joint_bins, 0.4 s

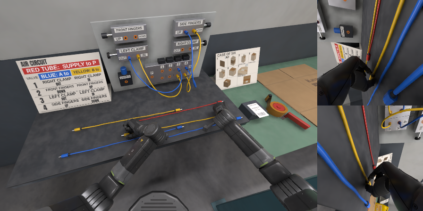R joints 21 35 -31 90 -11 -60 10, 546 -384 13, 22 -68 -70, 97 25 6, 2, tips 13 34 124, 17 57 125, 6 44 72, -10 40 64, -21 39 58. L joints 15 0 -40 93 -50 -103 25, 415 161 12, -12 70 -71, -97 -23 -6, 3, tips 13 -33 124, 16 -58 126, 6 -44 74, -10 -40 66, -21 -39 59. Torso joints 379. Base. Head 0 48. Camera 70 -2 620, 67 0 -74, 0 -100 0

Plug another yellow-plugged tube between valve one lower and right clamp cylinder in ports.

129 131 129 135 132 123 125 0 128 130 127 128 127 127 128 128 125 128 128 125 129 128 126 128 127 127 135 126 122 123 0 129 119 124 130 137 123 128 128 126 128 128 125 129 128 125 128 128 128 128 128 128
